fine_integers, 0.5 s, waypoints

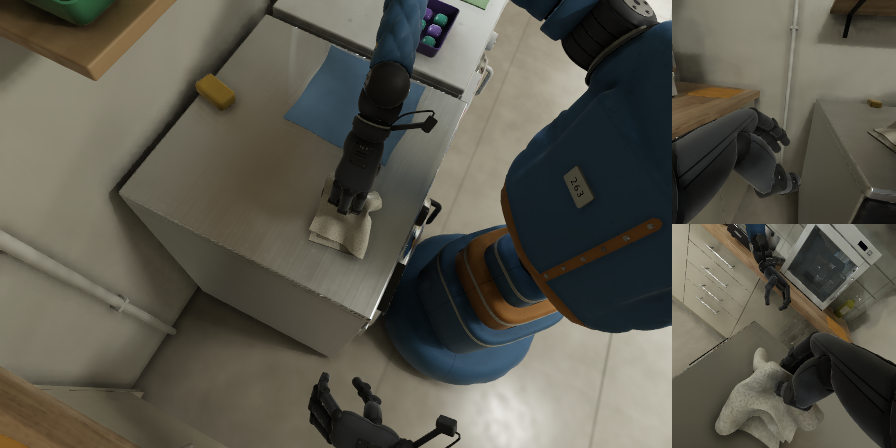R 488 -186 933, 4 4 -100, 66 75 6, 5, tips 17 40 121, 25 61 124, 6 62 123, -14 59 121. L 614 115 875, -7 -72 -69, -93 31 -22, 42, tips 17 -17 123, 26 -76 125, 6 -76 124, -15 -76 121. Camera 694 107 1618, -21 -34 -92, -94 32 9
48800,-18587,93300,10982,29193,848,502,1727,3992,12145,2477,6064,12354,560,6222,12341,-1360,5850,12112,61369,11488,87482,13713,-20969,8374,4203,1676,-1738,12348,2619,-7596,12451,560,-7587,12440,-1521,-7622,12087

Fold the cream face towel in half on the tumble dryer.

49234,-18071,97950,10957,29130,997,0,2121,6570,10839,2384,4547,11751,560,5483,12101,-1380,5776,12142,61379,11504,87442,13715,-20969,8368,4223,1668,-1750,12348,2627,-7581,12451,560,-7580,12443,-1528,-7606,12085
